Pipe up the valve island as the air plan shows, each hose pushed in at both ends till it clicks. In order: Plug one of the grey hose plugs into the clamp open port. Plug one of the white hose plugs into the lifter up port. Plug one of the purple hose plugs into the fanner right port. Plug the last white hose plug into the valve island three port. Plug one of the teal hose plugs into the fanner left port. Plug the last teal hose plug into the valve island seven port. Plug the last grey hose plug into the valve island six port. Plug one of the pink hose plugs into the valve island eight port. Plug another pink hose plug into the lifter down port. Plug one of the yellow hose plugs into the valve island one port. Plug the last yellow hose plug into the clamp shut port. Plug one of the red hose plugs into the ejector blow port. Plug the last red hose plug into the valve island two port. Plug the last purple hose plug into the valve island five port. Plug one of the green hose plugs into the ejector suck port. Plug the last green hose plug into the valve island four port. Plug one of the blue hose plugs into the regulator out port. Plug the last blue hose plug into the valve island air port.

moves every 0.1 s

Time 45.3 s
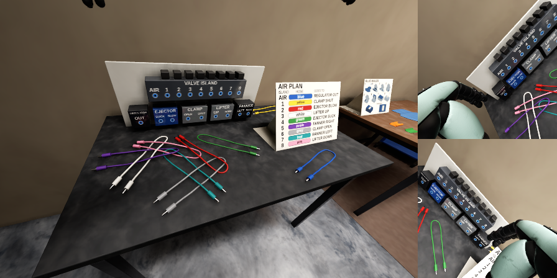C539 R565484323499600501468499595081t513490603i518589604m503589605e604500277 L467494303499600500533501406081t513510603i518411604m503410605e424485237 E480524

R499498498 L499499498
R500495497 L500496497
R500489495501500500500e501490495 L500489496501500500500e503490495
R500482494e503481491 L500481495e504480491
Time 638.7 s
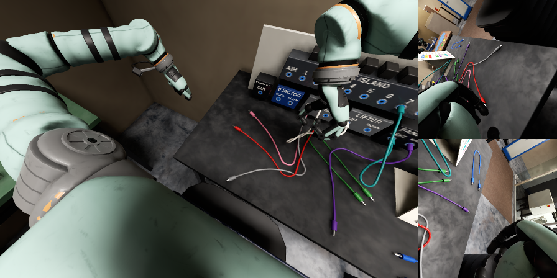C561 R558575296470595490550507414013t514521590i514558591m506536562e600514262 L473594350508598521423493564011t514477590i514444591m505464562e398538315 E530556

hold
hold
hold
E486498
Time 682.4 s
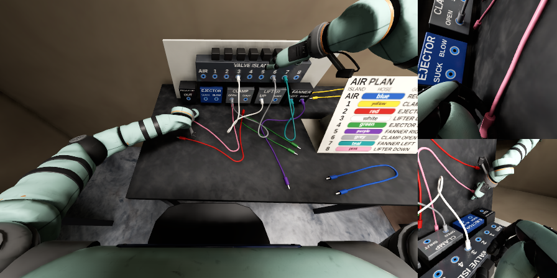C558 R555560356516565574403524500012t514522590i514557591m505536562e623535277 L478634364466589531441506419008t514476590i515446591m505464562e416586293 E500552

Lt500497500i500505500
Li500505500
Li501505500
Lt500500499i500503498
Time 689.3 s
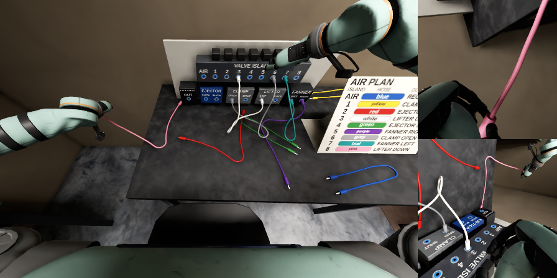C558 R555560356516565574403524500012t514522590i514557591m505536562e623535277 L393601344423561521463485408003t515473589i516452591m506463553e371552258 E500552

L503498488499510500500t502485493i502514491
L502499491500508500500
L502499493500505500500t502490496i501511494
Lt501494498i500507497m500499499
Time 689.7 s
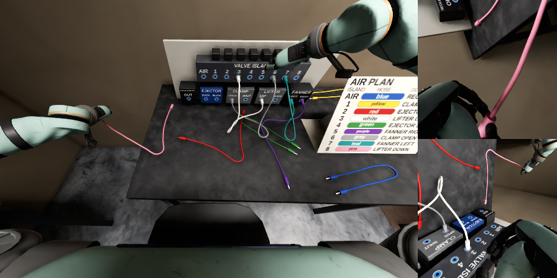C558 R555560356516565574403524500012t514522590i514557591m505536562e623535277 L394602339427561532450484415002t514472589i515452591m506463553e369548253 E500552

L501498498500501499500t501495498i501506497
L500498499
Lt501494497
hold
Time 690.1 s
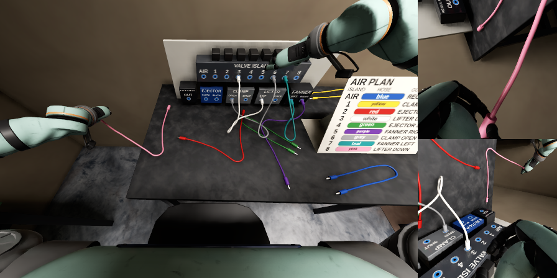C558 R555560356516565574403524500012t514522590i514557591m505536562e623535277 L394602339428561533449485416004t515473590i515452592m506462552e369547252 E500552

L502498500 B500500501
L505498502500501500500 B500501503
L507498504 B500502506
L509499506500502500500 B499502508
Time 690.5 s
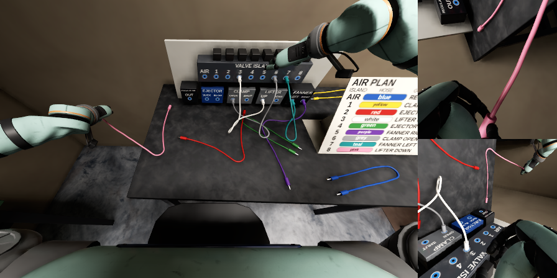C558 R555560356516565574403524500012t514522590i514557591m505536562e623535277 L396601340428561533448485416004t515473590i515452592m506462552e369548254 E500552

L511499507 B499503510
L514498508501502500500 B499504512
L516499510501503500500 B499504514
L518499510500504500500 B499505516
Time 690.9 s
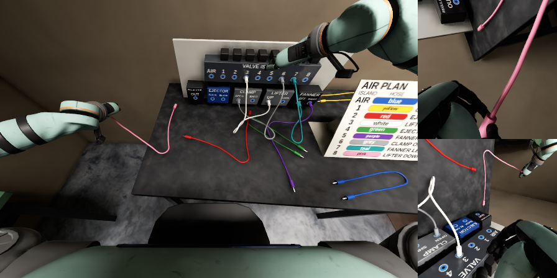C558 R555560356516565574403524500012t514522590i514557591m505536562e623535277 L402602345429561536445485418004t515473590i515452592m506462552e371553259 E500552

L521498511500504500500 B499505518
L522499512500504500500 B499505519
L524499513500504500500 B498506520
L526498513500505500500 B498507521
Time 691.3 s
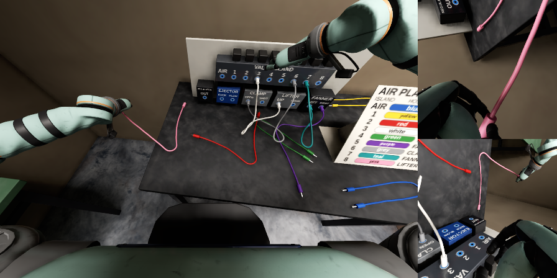C558 R555560356516565574403524500012t514522590i514557591m505536562e623535276 L412602350432561540440484421004t515473590i515452592m506462552e375559266 E500552

L526498513501505500500 B499507522
L527498513501505500500 B499507523
L528499513500505500500 B498506523
L529498512500505500500e516507521 B498506523
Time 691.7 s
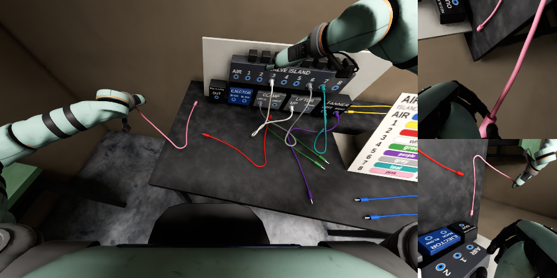C558 R555560356516565574403524500012t514522590i514557591m505536562e623535276 L425602357435561545435484426004t515473590i515452592m506462552e381565275 E500552

L529497511500504500500 B498507523
L528498510500504500500 B498507522
L526499509501505500500 B499506521
L526498509501505499500 B499506521
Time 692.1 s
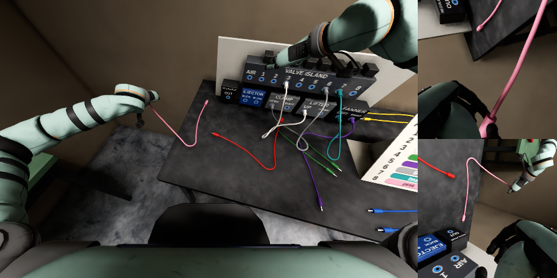C558 R555560355516565574403524500012t514522590i514557591m505536562e623535277 L437601363437561549430484431004t515473590i515452592m506462552e389568283 E500552

L525499509500504499500 B499506520
L523498507500504500500 B499505518
L521498505500504500500 B498505516
L519498504500503500500 B498505515
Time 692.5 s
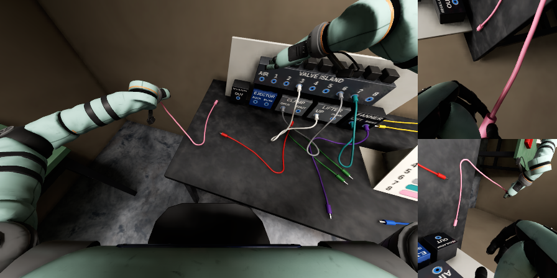C558 R555560355516565574403524500012t514522590i514557591m505536562e623535276 L447601366441561553426484435004t515473590i515452592m506462552e395570289 E500552

L516498503501502500500 B499504513
L514498503501502500500 B500503511
L512499503500502500500 B500502509
L508499502500502500500 B499502506
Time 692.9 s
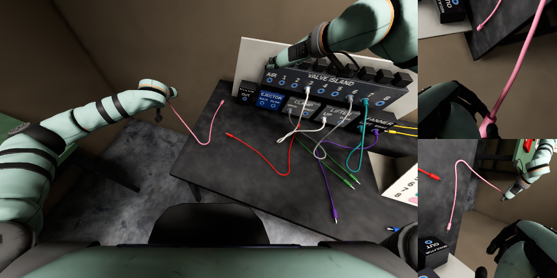C558 R555560356516565574403524500012t514522590i514557591m505536562e623535276 L454601369442561555424484437004t515473590i515452592m506462552e400571292 E500552

L505498500 B499501504
hold
hold
hold
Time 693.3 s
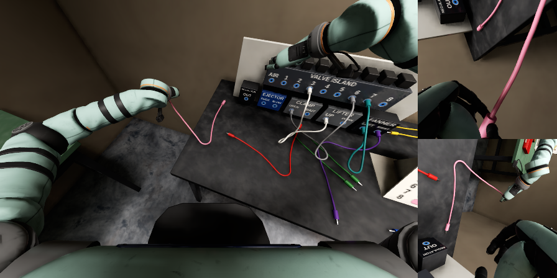C558 R555560355516565574403524500012t514522590i514557591m505536562e623535277 L455601369443561555423484438004t515473590i515452592m506462552e400571293 E500552

L500499500
hold
hold
hold
hold
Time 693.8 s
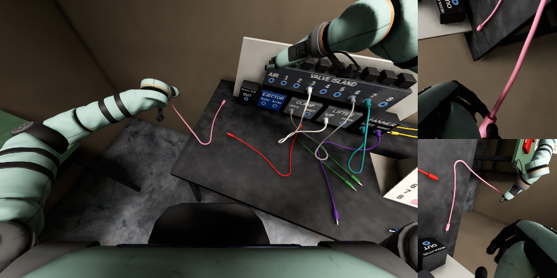C558 R555560355516565574403524500012t514522590i514557591m505536562e623535276 L455601369443561555423484438004t515473590i515452592m506462552e400571293 E500552

R496500498500498501500
R491502498498496503500
R484503498497493505500e496502507
R477504497497489507500e494502509
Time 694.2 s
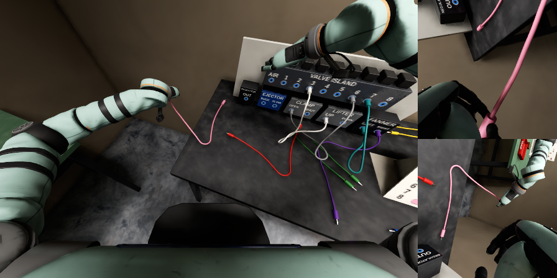C558 R551561355508568573402519493012t514522590i514557591m505536562e622535278 L455601369443561555423484438004t515473590i515452592m506462552e400571293 E500552

R470505496497487510500e493505511
R466504496497487513500e492505512
R463502497497487516500e490506514
R460498500497487519500e488507516
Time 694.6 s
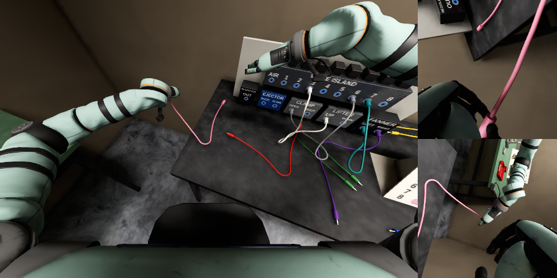C558 R535563354481570568404500473012t514522590i514557591m505536562e619537283 L455601369443561555423484438004t515473590i515452592m506462552e400571293 E500552

R460495503498490522500e486508517
R462494509499495523500e485509517
R466494515499500523500e484509518
R471496522499505522500e483510518
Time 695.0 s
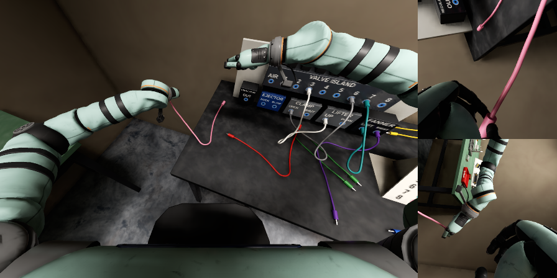C558 R517561358453561564412468466012t514522590i514557591m505536562e612540290 L455601369443561555423484438004t515473590i515452592m506462552e400571293 E500552

R478500529499511519500e481510517
R485507534497516514500e480509516 Lt500494498i501507495m500501501
R491517535496519509500e480509516
R497527534494521504500
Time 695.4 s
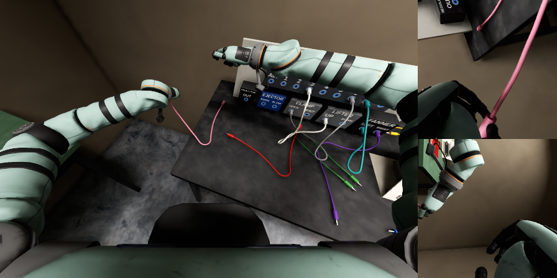C558 R510565373455554571416447486012t514522590i514557591m505536562e604543297 L455601369443561555423484438003t515473590i515452591m506462553e401571293 E500552

R502536532492522498500e479507514
R505541525490521493500e479506512
R508544517488519489500e480505511
R510546509488516486500e481504510
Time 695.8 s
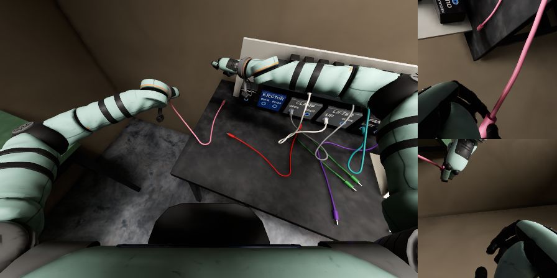C558 R513584385482568571413456521012t514522590i514557591m505536562e595546302 L455601369443561555423484438003t515473590i515452591m506463553e401571292 E500552

R510544503487512485500e482504509
R509539498487509486500e483502508
R508533494488507487500e485501507
R507526493490505489500e487501505
